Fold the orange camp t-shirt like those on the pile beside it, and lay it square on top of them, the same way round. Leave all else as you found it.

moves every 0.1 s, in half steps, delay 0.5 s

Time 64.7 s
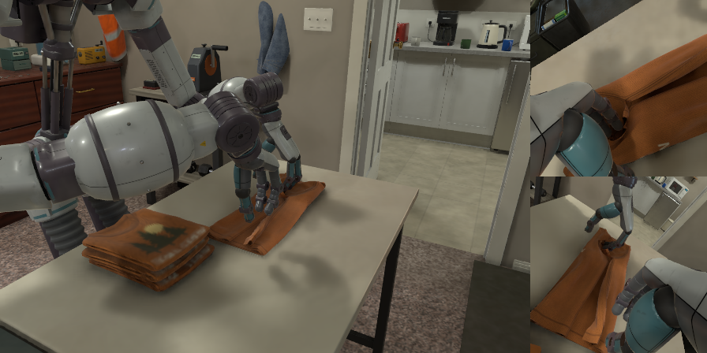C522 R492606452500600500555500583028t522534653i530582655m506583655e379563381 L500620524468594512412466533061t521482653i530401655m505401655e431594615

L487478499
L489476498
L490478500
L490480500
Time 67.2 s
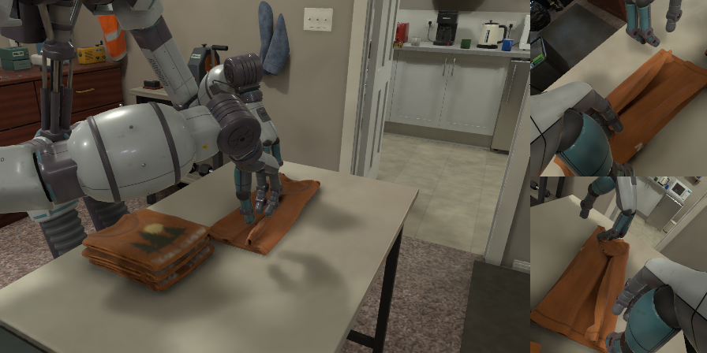C522 R492607452500600500553500585028t522534653i530582655m506583655e380563382 L488606516477596514424473560051t521477653i530406654m505405654e434593617

R500504500 L484494463491534497500t500498500i500502500m500501500
R503504501500498500500 L483496461491534497500t500500501i500500501m500502501
R503504501 L482498459492534498500t500497500i500501500m500501500
R500504500500498500500 L482500459492534498500t500489498i500507499m500504499
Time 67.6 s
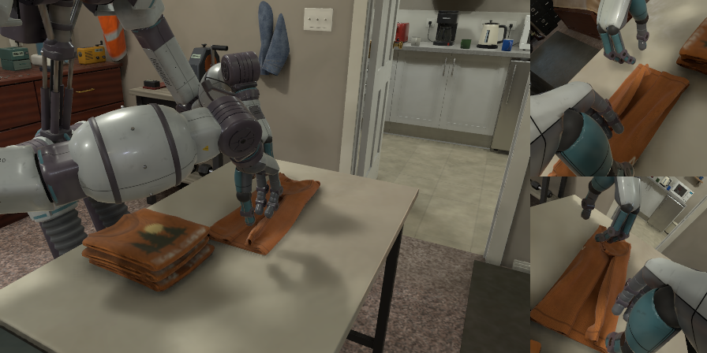C522 R492608452500600499552500585028t522534653i530582655m506583655e380563382 L485603508485598514440479577044t522473653i530410654m506407654e437592616

R500504500500498500500 L483500458492534498500t500499500i500502500m500502500
R500504500 L482504459493534497500t499500500m500501500
R500504500500498500500 L483506458492534498500t500498500i500502500m500502500
R500504500 L483508458492534498500t500501500i500501500m500502500
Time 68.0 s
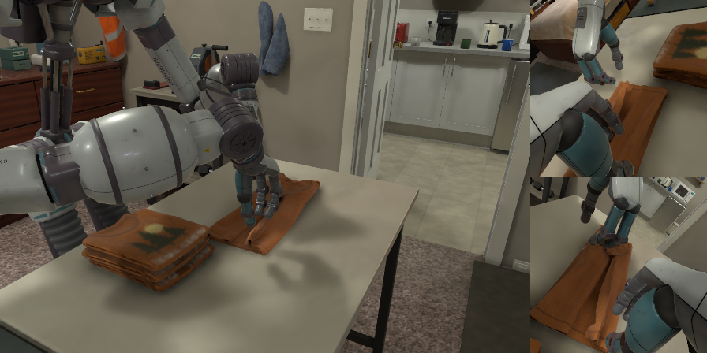C522 R492609452500600499551500586028t522534653i530582655m506583655e380563382 L481602500490599512459486590044t522473653i530410655m506408654e441591615

R502504499500498500500 L485510457492532498500t500499500i500502500m500501500
R503504501500498500500 L484512460492532498500t501493499i500505499m500502500
L484512460493530500500t500500501i500501500
R501504502500498500500 L487512460494530499500t500501500m500500501
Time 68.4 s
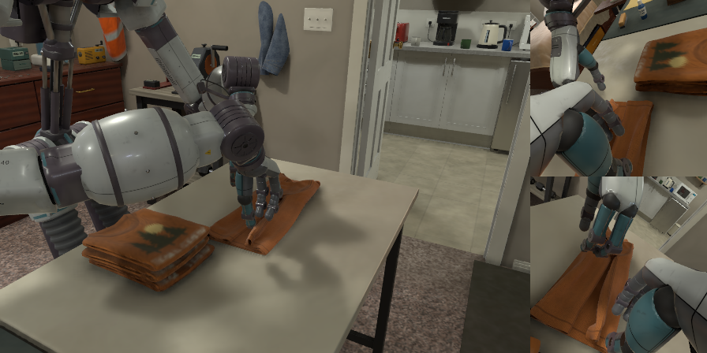C522 R492610452500600499550501587028t522534653i530582655m506583655e381564382 L478602493494599509479490597037t521469653i530413654m506410654e445590611

R500504500 L488512462494528499500t500497500i500503500m500502500
R500504500500498500500 L488514465493528500500t500501500i500500501m500502500
R500504500500498500500 L488516465494526502500t500499500i500501500m500501500
L489516466496524501500t500494499i500504499m500503500
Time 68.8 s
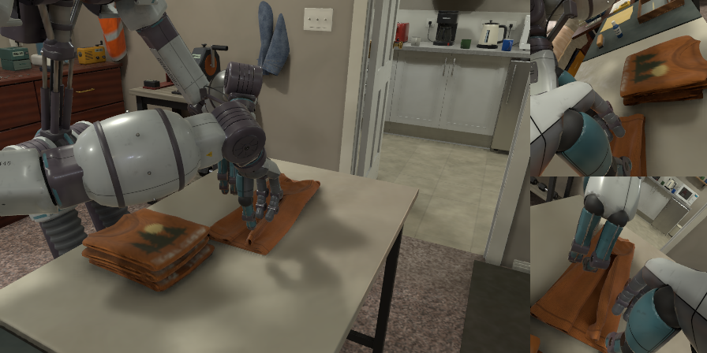C522 R493610452500600499549501587028t522534653i530582655m506583655e381564383 L475604484497600505502495600033t522467653i530416654m506412654e449590607

R500504500500498500500 L491514470496522501500t500501500i499500500m500501500
L491514472496520501500i499500500
R500502500 L492514474496518501500t500499500i500501500m500501500e504504473
R500502500 L494512477497516499500t500503501i500499500m500499500
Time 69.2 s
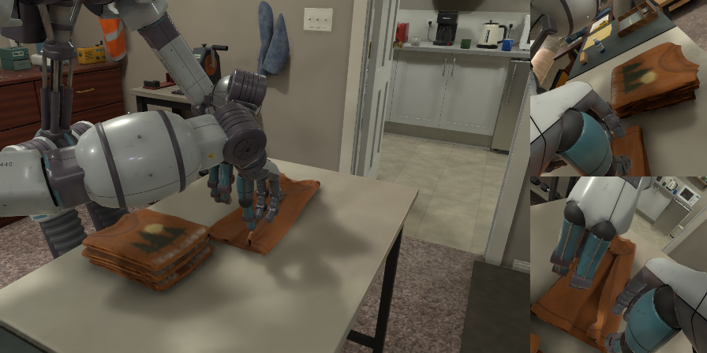C522 R493611452500600499548501588028t522534653i530582655m506583655e381564383 L472607476499600501524499597029t522465653i530418655m506415654e453590601

R500502500502498499500 L495510482497514499500t500497500i500502500m500501500
L497506488t500502500i500498500m500502500
Lt500501500
L500500500500500500500
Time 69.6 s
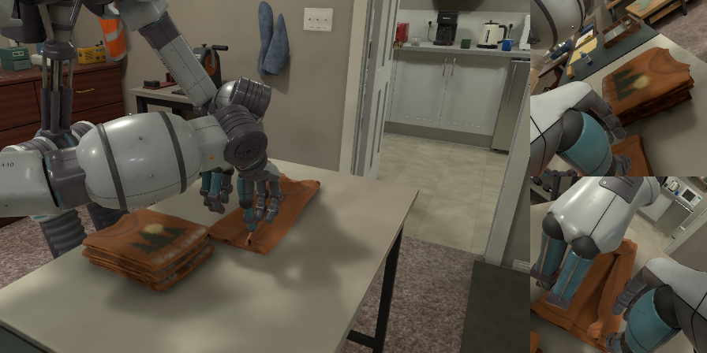C522 R493612452500600499547501588028t522534653i530582655m506583655e382564383 L470610469498600499539502592028t522465653i529419654m506416654e455590596

hold
hold
hold
R500506500 L501504502
